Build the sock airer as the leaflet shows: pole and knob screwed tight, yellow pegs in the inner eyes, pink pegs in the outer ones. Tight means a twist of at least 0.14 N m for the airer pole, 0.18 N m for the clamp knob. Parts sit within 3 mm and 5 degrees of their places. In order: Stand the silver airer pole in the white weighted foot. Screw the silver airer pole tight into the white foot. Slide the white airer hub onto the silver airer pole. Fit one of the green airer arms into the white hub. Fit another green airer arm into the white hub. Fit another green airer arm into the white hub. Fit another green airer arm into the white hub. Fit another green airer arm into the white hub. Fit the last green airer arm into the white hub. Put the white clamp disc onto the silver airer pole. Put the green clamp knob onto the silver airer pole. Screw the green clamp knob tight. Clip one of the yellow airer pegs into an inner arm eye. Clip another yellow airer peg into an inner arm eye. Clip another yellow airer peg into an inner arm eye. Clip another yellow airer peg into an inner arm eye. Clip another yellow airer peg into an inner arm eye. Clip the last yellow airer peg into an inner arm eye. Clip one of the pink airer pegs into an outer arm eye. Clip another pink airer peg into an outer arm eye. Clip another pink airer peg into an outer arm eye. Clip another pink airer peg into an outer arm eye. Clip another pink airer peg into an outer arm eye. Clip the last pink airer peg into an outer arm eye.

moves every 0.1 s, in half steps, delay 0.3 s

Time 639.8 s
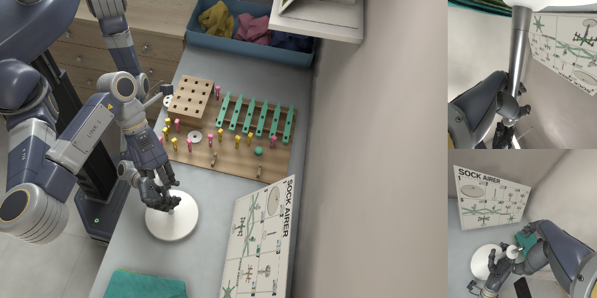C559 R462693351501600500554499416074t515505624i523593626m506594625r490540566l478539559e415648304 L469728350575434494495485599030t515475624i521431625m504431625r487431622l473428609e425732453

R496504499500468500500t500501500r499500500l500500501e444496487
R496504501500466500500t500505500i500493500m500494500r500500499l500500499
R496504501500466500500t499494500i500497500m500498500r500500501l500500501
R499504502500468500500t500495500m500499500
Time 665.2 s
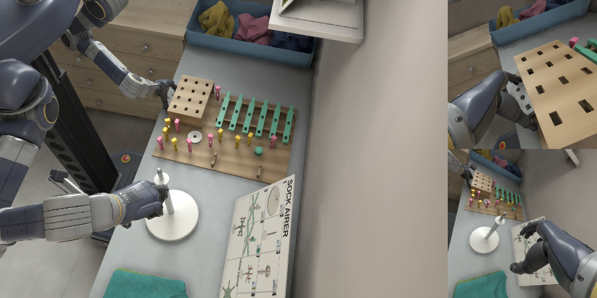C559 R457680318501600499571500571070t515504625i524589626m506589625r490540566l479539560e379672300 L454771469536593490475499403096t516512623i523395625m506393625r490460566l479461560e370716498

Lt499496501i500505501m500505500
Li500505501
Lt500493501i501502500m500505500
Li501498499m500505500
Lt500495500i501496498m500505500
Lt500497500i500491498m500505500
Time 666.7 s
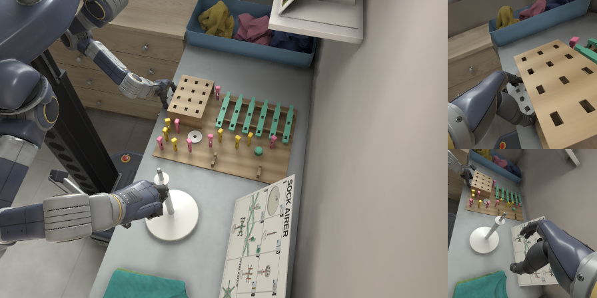C559 R457680318501600499571500571070t515504625i524589626m506589625r490540566l479539560e379672300 L454771469536593490475499403082t515500625i523398626m506409625r490460566l479461560e370716498

Lt500480499r500500497
Li499502500r500500497l500500498
Lr500500497l500500498
hold
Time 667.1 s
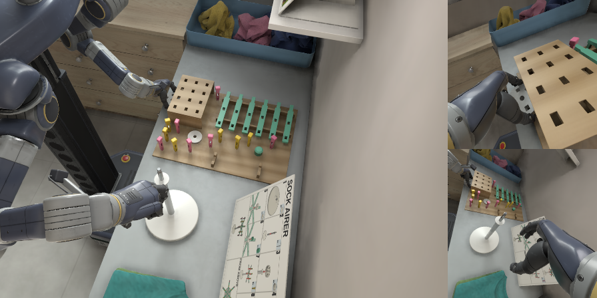C559 R457680318501600499571500571070t515504625i524589626m506589625r490540566l479539560e379672300 L454771469536593490475500403075t515497625i524405627m506408625r490460562l479460556e370716498

Lr500499497l500499498
hold
hold
L498500501r500499499l500499499
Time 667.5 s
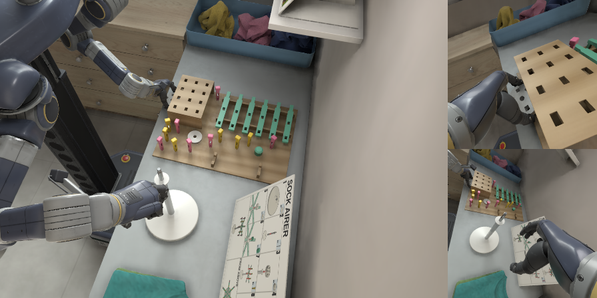C559 R457680318501600499571500571070t515504625i524589626m506589625r490540566l479539560e379672300 L454771469536593490475500403075t515497625i523405627m506408626r490460559l479460553e370716498

L496496501
L496494501
L497494503r499498499
L497494503
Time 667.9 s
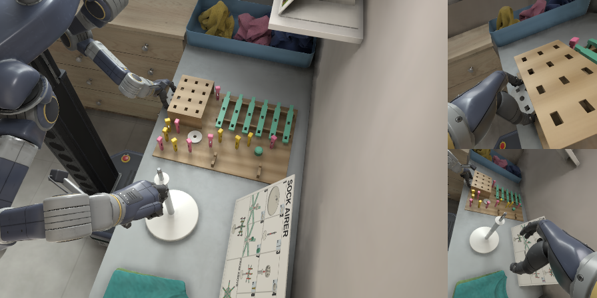C559 R457680318501600499571500571070t515504625i524589626m506589625r490540566l479539560e379672300 L454771469536593490475499403075t515497625i523405627m506408626r490459557l478459552e370716498

L496494501
L496496501
hold
hold
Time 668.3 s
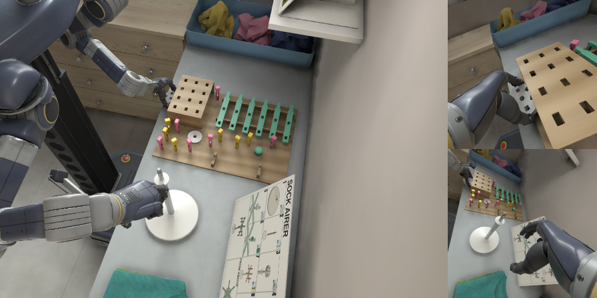C559 R457680318501600499571500571070t515504625i524589626m506589625r490540566l479539560e379672300 L453769469536593490475499403075t515497625i523405627m506408626r490457556l478458551e369715499

hold
L487498504
L473488508
L464472511
L462456511
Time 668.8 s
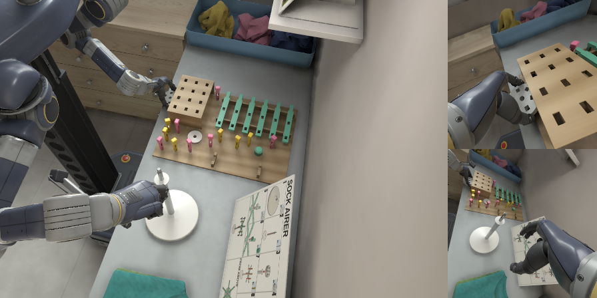C559 R457680318501600499571500571070t515504625i524589626m506589625r490540566l479539560e379672300 L453768469536593490475499403075t515497625i523405627m506408626r490457556l478458551e369715499

L471436508e487470527
L490420503500504500500
L515426494502512501500
L533442484503522503500
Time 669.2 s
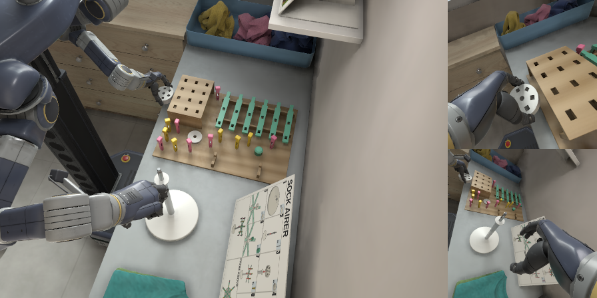C559 R457680318501600499571500571070t515504625i524589626m506589625r490540566l479539560e379672300 L446761471536593490475499403075t515497625i523405627m506408626r490457556l478458551e364708503

L546458478504528505500
L552468477506530505500
L553472476506532505500
L553472474504532505500
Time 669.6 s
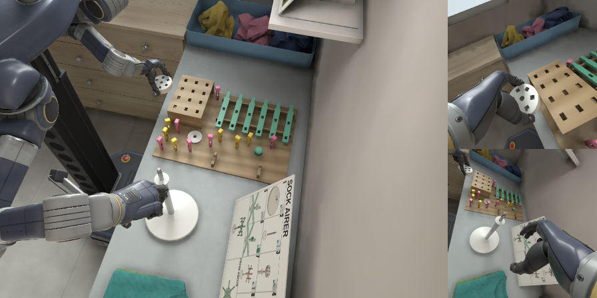C559 R457680318501600499571500571070t515504625i524589626m506589625r490540566l479539560e379672300 L448745470534593488467500406075t515497625i523405627m506408626r490457556l478458551e366709505

L553474474503532503500
L552474477505532503500
L552472477505532503500
L553470476504532505500
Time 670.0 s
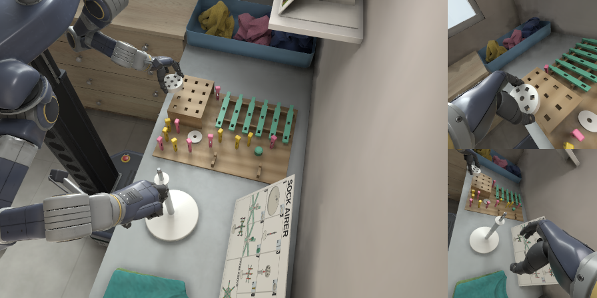C559 R457680318501600499571500571070t515504625i524589626m506589625r490540566l479539560e379672300 L459738464527595484445501416075t515497625i523405627m506408626r490457556l478458551e376720498

L552472479504532505500
L550472477505532503500
L550472477505532503500
L549470475505532503500
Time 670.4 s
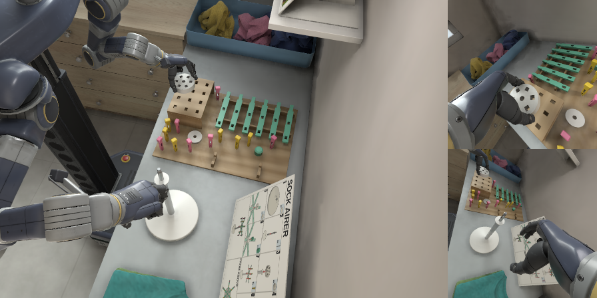C559 R457680318501600499571500571070t515504625i524589626m506589625r490540566l479539560e379672300 L470731458519596481427502432075t515497625i523405627m506408626r490457556l478458551e391730488

L538470466503532503500
L525472457501532502500
L513472452500532500500
L506470448499532498500
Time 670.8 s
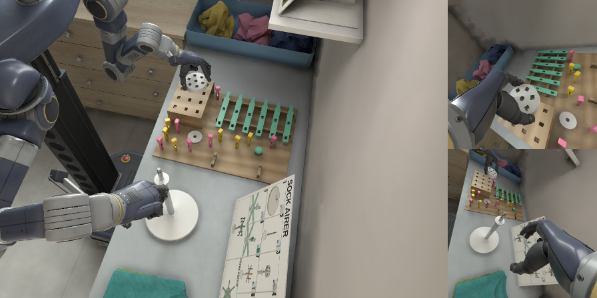C559 R457680318501600499571500571070t515504625i524589626m506589625r490540566l479539560e379672300 L481725453512597481412501452075t515497625i523405627m506408626r490457556l478458551e410736478

L505472446499532498500
L505474446500532500500e548488459
L506474450500530500500e527488434
L503476453498528501500e506486419
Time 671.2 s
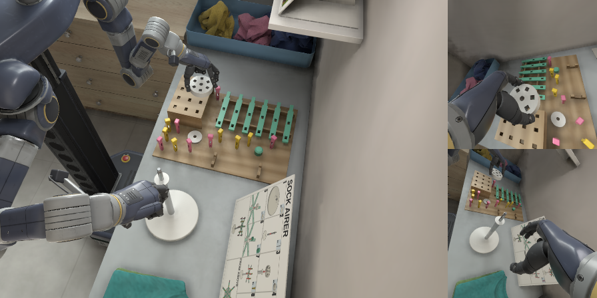C559 R457680318501600499571500571070t515504625i524589626m506589625r490540566l479539560e379672300 L485718442506598480403501475075t515497625i523405627m506408626r490457556l478458551e426735472

L503478453498528501500e499482417
L502478449500530500500i500499500e500476421
L504474449500532500500e499470417
L504472449499532498500e498462413
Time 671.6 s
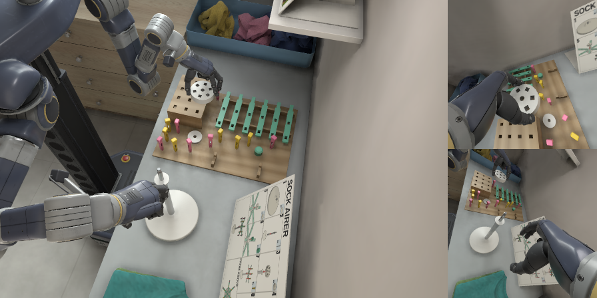C559 R457680318501600499571500571070t515504625i524589626m506589625r490540566l479539560e379672300 L486712431501598479400501498075t515496625i523406628m506408626r490457556l478458551e432732459

L504470449499532498500e494456414
L502470449500532500500i500503500m500516498e494450421
L502472449500532500500e496448428
L502472449499532498500e496450437
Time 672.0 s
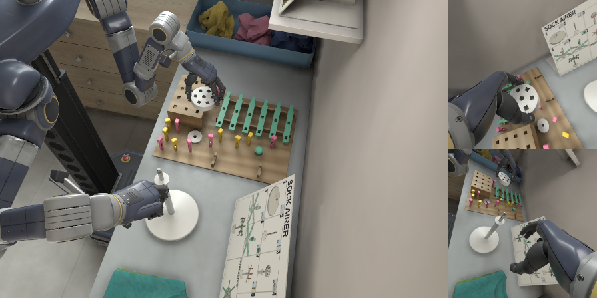C559 R457680318501600499571500571070t515504625i524589626m506589625r490540566l479539560e379672300 L487706419496598479402501522074t516495625i523405627m506407626r490457556l478458551e432726441

L498470444498530499500e495450445
L490468438499528498500e492452452
L478470431499524498500
L464470425500520500500
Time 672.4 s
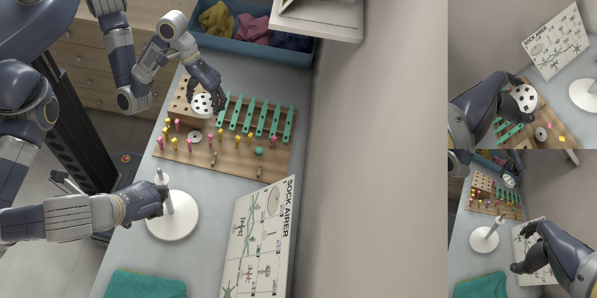C559 R457680318501600499571500571070t515504625i524589626m506589625r490540566l479539560e379672300 L488699407491598481411501545073t516495625i523407627m506407625r490457556l478458551e431714424

L457468423500516500500e478470473
L455470424498516501500
L455470424498516501500
L455468424498516499500
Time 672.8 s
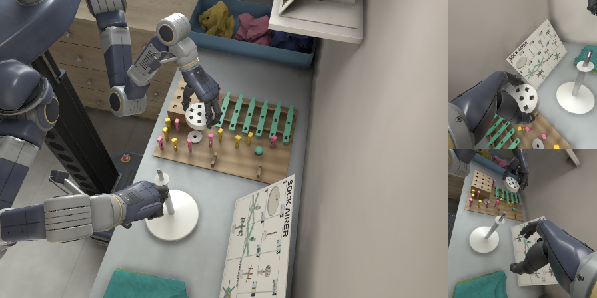C559 R457680318501600499571500571070t515504625i524589626m506589625r490540566l479539560e379673300 L484692392488598483421501561073t516495625i523407627m506407625r490457556l478458551e429706416

L457468425498516499500t499480499
L455470426500516500500
L453470426500516500500e479462479
L454470428498514501500
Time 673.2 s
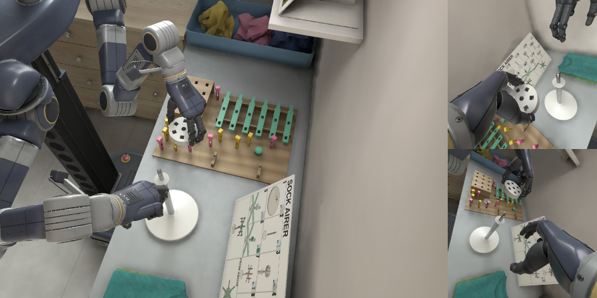C559 R457680318501600499571500571070t515504625i524589626m506589625r490540566l479539560e379672300 L474685374486598484429501571073t516495625i523407627m506407625r490457556l478458551e424700411

L461490436498512501500
L471520452498508499500
L483536472498504499500
L494536487498502501500
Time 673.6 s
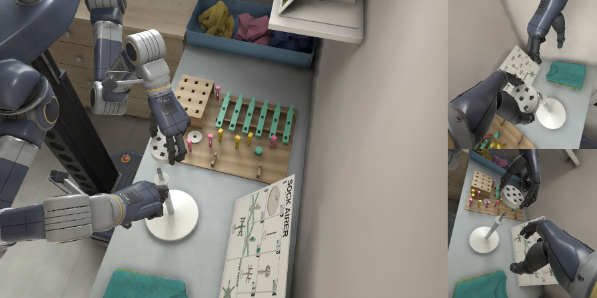C559 R457680318501600499571500571070t515504625i524589626m506589625r490540566l479539560e379672300 L464678357484598486438500578073t515495625i523407627m506407625r490457556l478458551e420692406

L499524496
hold
L499502502
hold
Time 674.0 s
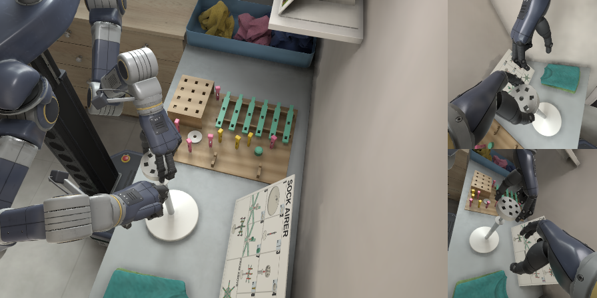C559 R457680318501600499571500571070t515504625i524589626m506589625r490540566l479539560e379672300 L461684349483598486441501581073t515495625i523407627m506407625r490457556l478458551e418694408

hold
hold
hold
L497498505
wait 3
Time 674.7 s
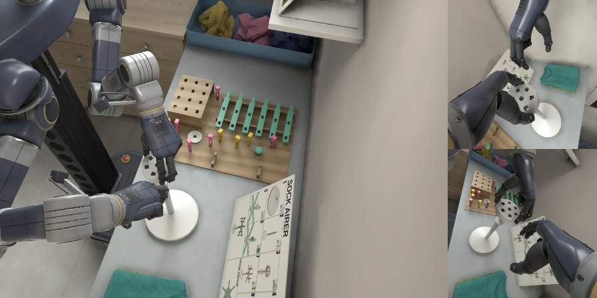C559 R457680318501600499571500571070t515504625i524589626m506589625r490540566l479539560e379672300 L461685349483598486442501581073t515495625i523407627m506407625r490457556l478458551e417695408

hold
L499502504
L499504504499498498500
hold
L497502503499498498500
L497504503
L497504503500498500500
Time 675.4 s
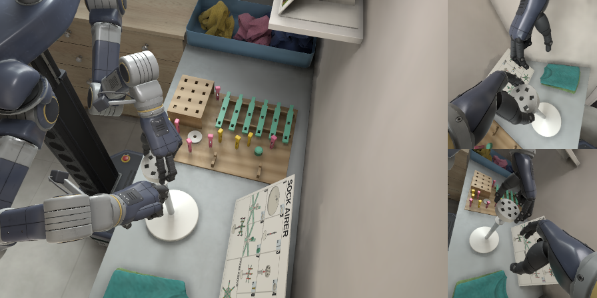C559 R457680318501600499571500571070t515504625i524589626m506589625r490540566l479539560e379672300 L461685350484598486441502581073t515495625i523407627m506407625r490457556l478458551e417696408

L499502504500498500500
L499502504499498498500
L499504502499498498500
L499504502
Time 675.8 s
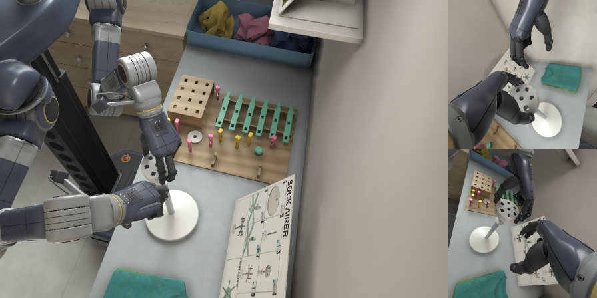C559 R457680318501600499571500571070t515504625i524589626m506589625r490540566l479539560e379672300 L460685350484598486440502580073t515495625i523407627m506407625r490457556l478458551e417696409

L499504502500498500500
L499504504
L499506502
L499508502t498480499i500499500
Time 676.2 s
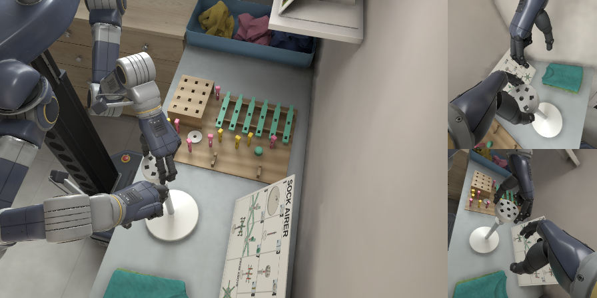C559 R457680318501600499571500571070t515504625i524589626m506589625r490540566l479539560e379672300 L460686350485598485439503579073t515495625i523407627m506407625r490457556l478458551e416697409

L497508503
L499508504
L499508504t500482499i500504501m501515499
L499506502
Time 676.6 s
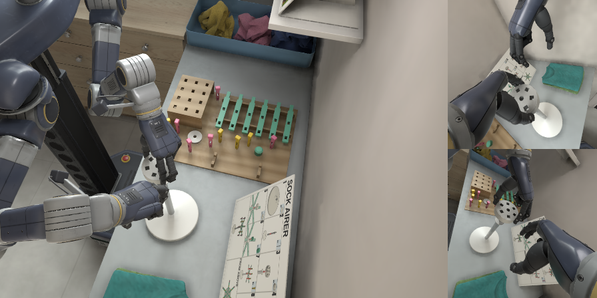C559 R457680318501600499571500571070t515504625i524589626m506589625r490540566l479539560e379672300 L460687350485598485438503579073t515495625i523406627m506407625r490457556l478458551e416698410

L499506502
L499506502
L499506502
L497504503
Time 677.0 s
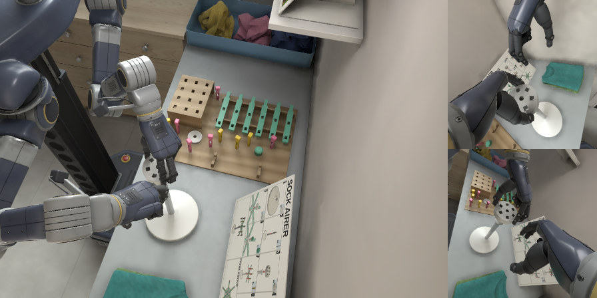C559 R457680318501600499571500571070t515504625i524589626m506589625r490540566l479539560e379672300 L460689350485598485438503579073t514495625i524406628m507407625r490457556l478458551e416699410

hold
Lt501481499i499503500m499516498
L499502502
hold
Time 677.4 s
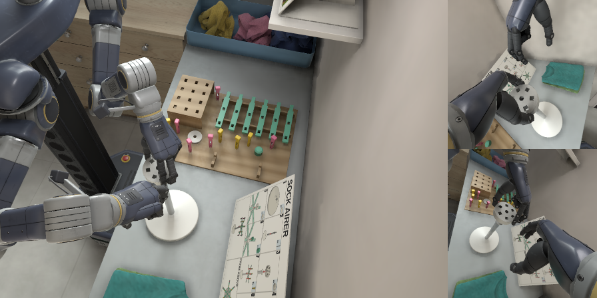C559 R457680318501600499571500571070t515504625i524589626m506589625r490540566l479539560e379672300 L460690350485598485438503579073t514495625i524407628m507407626r490457556l478458551e416700411

hold
hold
L499502504
L501502504498498501500
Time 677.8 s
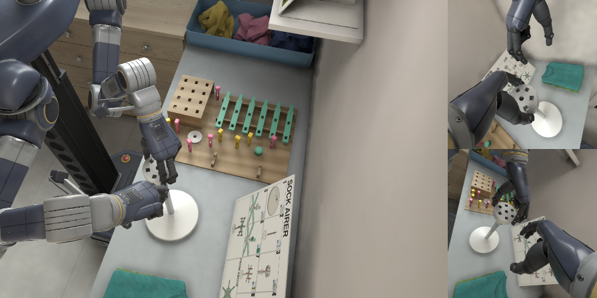C559 R457680318501600499571500571070t515504625i524589626m506589625r490540566l479539560e379672300 L460690350485598485438503579073t515495625i523407627m506407625r490457556l478458551e416700411

L501502504
hold
L499504502498500501500
hold
L499504502498498501500
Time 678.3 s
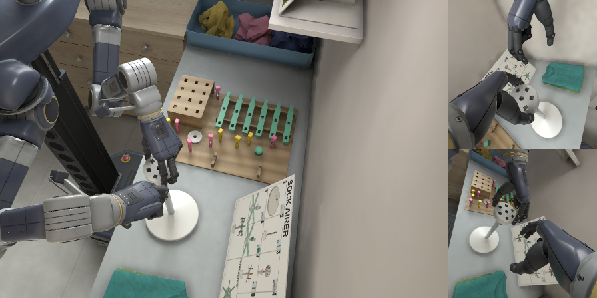C559 R457680318501600499571500571070t515504625i524589626m506589625r490540566l479539560e379672300 L461690350485598484438503578073t515495625i523407627m506407625r490457556l478458551e416701411

L499504502
L499506504
L499508504e494502500
L501508502
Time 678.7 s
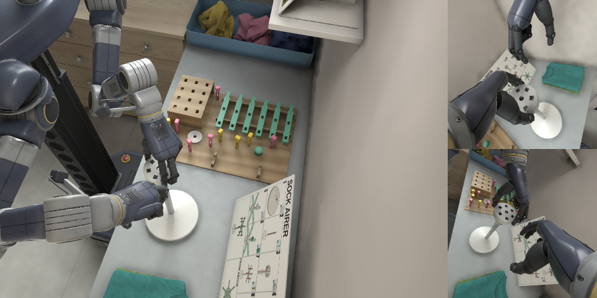C559 R457680318501600499571500571070t515504625i524589626m506589625r490540566l479539560e379672300 L461691350485597483437504578073t515495625i523407627m506407625r490457556l478458551e415701412

L501506502
L499506502
L499508502
L499508502
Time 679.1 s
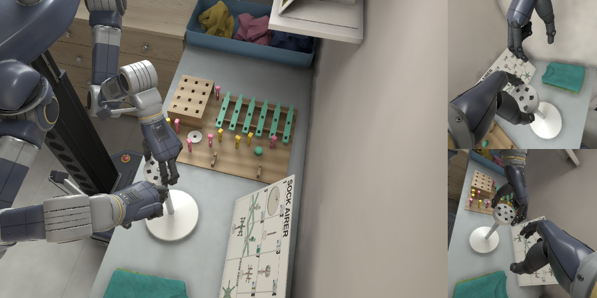C559 R457680318501600499571500571070t515504625i524589626m506589625r490540566l479539560e379673300 L461692350485597483437504578073t515495625i523407627m506407625r490457556l478458551e414702412

L499508504
L499508504
L499508504
L501506502
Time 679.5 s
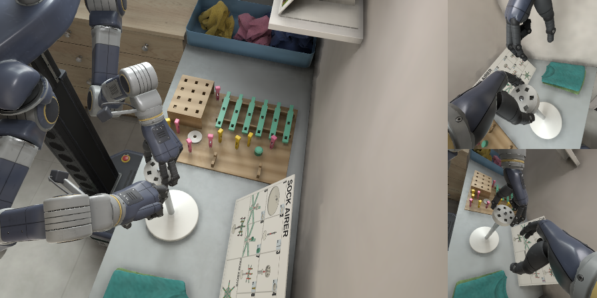C559 R457680318501600499571500571070t515504625i524589626m506589625r490540566l479539560e379673300 L461694350485597483437504578073t515495625i523407627m506407625r490457556l478458551e414703412

L501506502
L501508504
L499508504
L499508502
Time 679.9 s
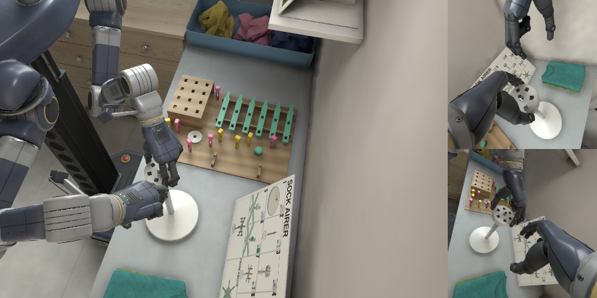C559 R457680318501600499571500571070t515504625i524589626m506589625r490540566l479539560e379673300 L461695350485597483437504578073t516495625i523407627m506407625r490457556l478458551e414704413

L501508502
L501508502
L501508502
L501508502
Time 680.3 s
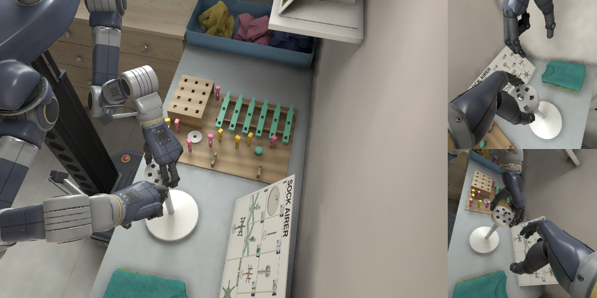C559 R457680318501600499571500571070t515504625i524589626m506589625r490540566l479539560e379673300 L461697350485597483437504578073t516495625i523407627m506407625r490457556l478458551e414705414

L501506504
L501506504
L501508502t497480499m501515499
L501508502
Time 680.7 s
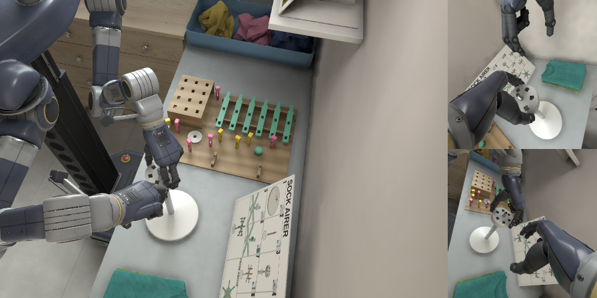C559 R457680318501600499571500571070t515504625i524589626m506589625r490540566l479539560e379673300 L461698350485597483437504578073t516495625i523407627m506407625r490457556l478458551e414706414

L501508502
L501500502
hold
hold
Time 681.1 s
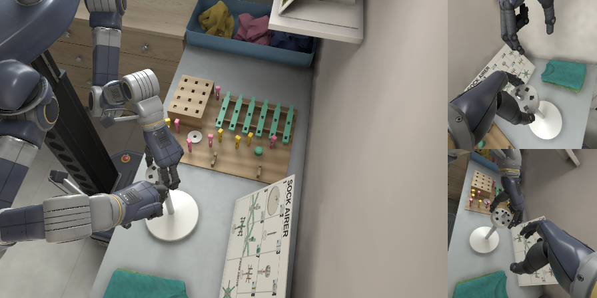C559 R457680318501600499571500571070t515504625i524589626m506589625r490540566l479539560e379673300 L461699350485597483437504578073t515495625i523407627m507407625r490457556l478458551e414707415

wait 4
L499500504
L499502504t500480499m499515499
L499502502
L499504502
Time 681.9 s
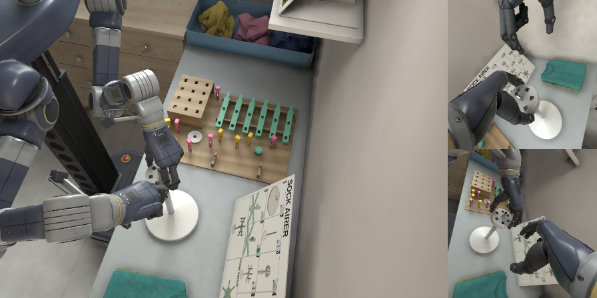C559 R457680318501600499571500571070t515504625i524589626m506589625r490540566l479539560e379673300 L461699350485597483437503578073t515495625i523407627m507407625r490457556l478458551e414707415

hold
L499504502
L499504504
L499504504
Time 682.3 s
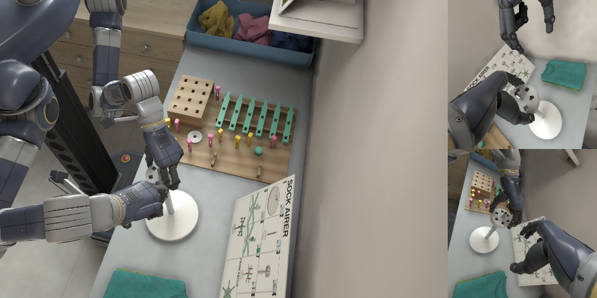C559 R457680318501600499571500571070t515504625i524589626m506589625r490540566l479539560e379673300 L461700350485597483437504578073t515495625i523407627m506407625r490457556l478458551e414707415

L499504504
hold
L499504502
L499506502
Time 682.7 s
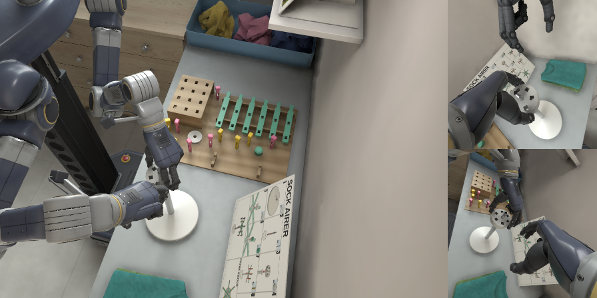C559 R457680318501600499571500571070t515504625i524589626m506589625r490540566l479539560e379673300 L461701350485597483437504578073t515495625i523407627m506407625r490457556l478458551e413708416

hold
L499500502
hold
hold
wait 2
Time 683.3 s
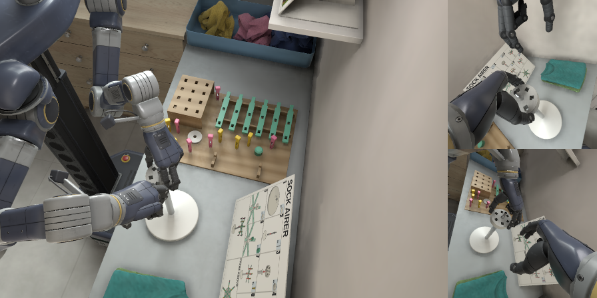C559 R457680318501600499571500571070t515504625i524589626m506589625r490540566l479539560e379673300 L461701350485597483437504578073t515495625i523407627m506407625r490457556l478458551e413708416

hold
L499502504t499491500i500501500m500508500
Lt500499500i501500500m500500501
Lt500502500i500499500m500499500
Lt500503500i500498500m500498500
Lt500504500i499497500m500497500
Lt500510500i500495499m500492500r500501502l500501501
Lt500513498i500494498m500490499r501503503l500500503
Lt500510498i500494498r500501505l500501504
Li501493498r500501503
Lm500499500r500500502l501502505
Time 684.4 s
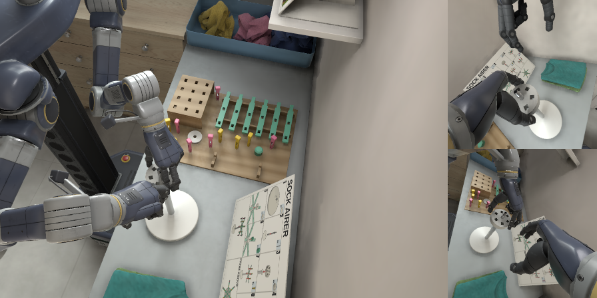C559 R457680318501600499571500571070t515504625i524589626m506589625r490540566l479539560e379673300 L461701350485597483437504577085t516502625i523402627m506401626r490457556l478458551e413708416

Lt500501500r500501505l501502503
Ll501501503
Lr500500504
Ll500500501
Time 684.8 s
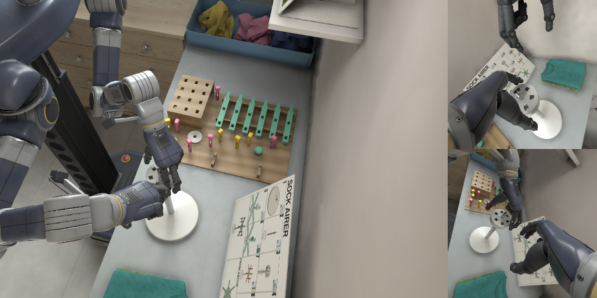C559 R457680318501600499571500571070t515504625i524589626m506589625r490540566l479539560e379673300 L461701350485597483437504578096t515511623i524396625m506394625r490459561l478460556e413708416

Lr500500501
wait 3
L499490502
L499474502
L498462501
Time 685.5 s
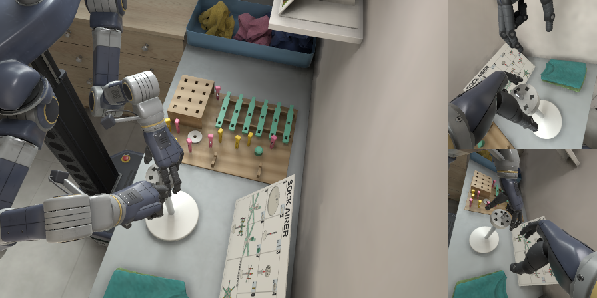C559 R457680318501600499571500571070t515504625i524589626m506589625r490540566l479539560e379673300 L461701350485597483437504578096t515512623i524395624m506394625r490460566l478461559e413708416

L498458501
L500456500
L501458502
L499468504
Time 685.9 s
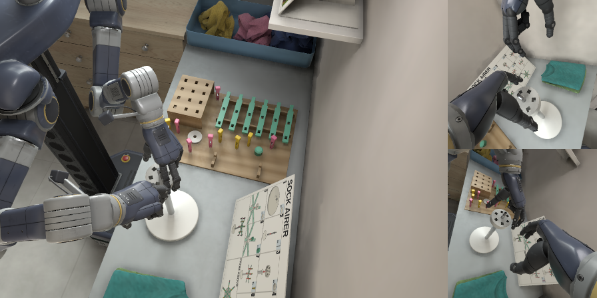C559 R457680318501600499571500571070t515504625i524589626m506589625r490540566l479539560e379673300 L461696350485597483437504578096t515512623i524395624m506394625r490460566l478461559e414705414

L499486504
hold
hold
L500494515t500496501i500504501m500505500
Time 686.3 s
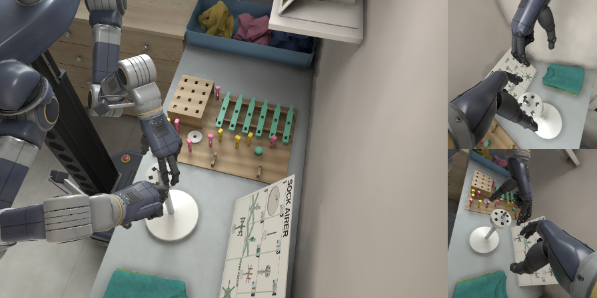C559 R457680318501600499571500571070t515504625i524589626m506589625r490540566l479539560e379673300 L461687350485597483437504577096t515512623i524395624m506394625r490460566l478461559e416699410

L504486528t500489501i500512501m500512500
L515480546501500498500t500489501i500513500m500512500
L526480559503498497500t500488500i500511499m500512500
L540492567507496496500t499489500i500511500m500512500e525496499
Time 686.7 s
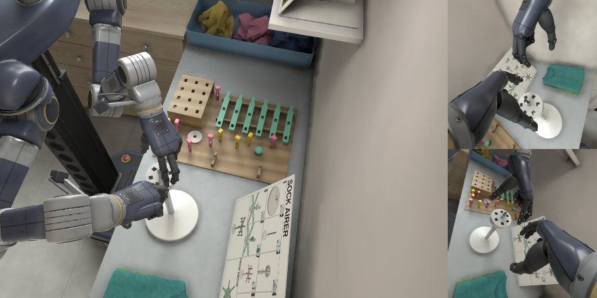C559 R457680318501600499571500571070t515504625i524589626m506589625r490540566l479539560e379673300 L461686351485597483437504578096t515511623i524396625m506395625r490460566l478461559e416698410

L552504572508494493500t499488500i500513500m500512500
L559510574510494491500t500488500i500513500m500512500
L562510571512494490500t500489500i500512500m500512500
L562510571512494492500t500490500i500505500m500510500
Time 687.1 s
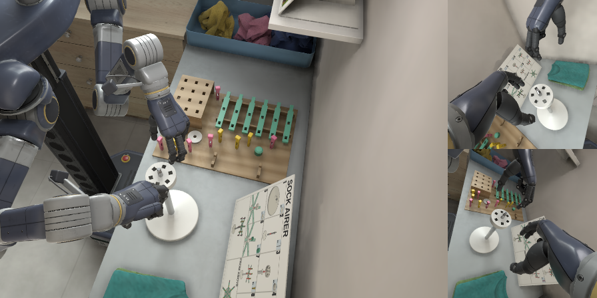C559 R457680318501600499571500571070t515504625i524589626m506589625r490540566l479539560e379673300 L467683362487598485436503577069t515496624i524412625m506411625r490460566l478461559e421698409

L561510574512492492500t500497500i500504500m500505500
L555516576510492493500t500497500m500502500e536508515
L549524575508492493500t500499500i500501500
L543532577507488494500t501492498i499504499m500504499r500500499l501500499
